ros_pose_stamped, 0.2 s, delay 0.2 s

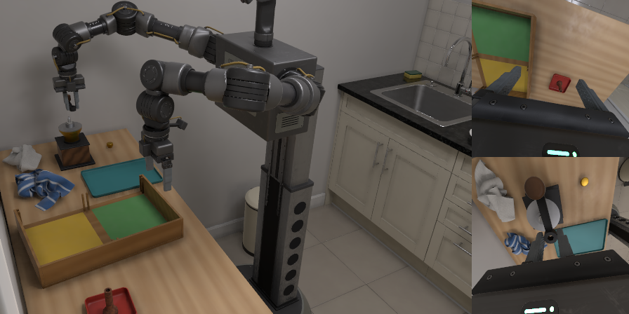R 583 -521 251, 0 1 -100, -100 4 0, 26. L 538 233 326, 0 0 -100, 0 100 0, 110. Base. Camera 957 1265 1010, -48 -73 -49, -85 52 5
right_pose: {position: {x: 0.5828, y: -0.5213, z: 0.2515}, orientation: {x: -0.692, y: 0.722, z: 0.004, w: 0.001}}
right_gripper: {position: 0.0256}
left_pose: {position: {x: 0.5383, y: 0.2327, z: 0.3263}, orientation: {x: 0.000, y: 1.000, z: 0.000, w: 0.000}}
left_gripper: {position: 0.1100}
base: {forward: 0.0000, left: 0.0000, turn_left: 0.000}

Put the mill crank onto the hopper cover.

right_pose: {position: {x: 0.5985, y: -0.5389, z: 0.2299}, orientation: {x: -0.692, y: 0.722, z: -0.001, w: -0.001}}
right_gripper: {position: 0.0000}
left_pose: {position: {x: 0.5382, y: 0.2329, z: 0.3263}, orientation: {x: 0.000, y: 1.000, z: 0.000, w: 0.000}}
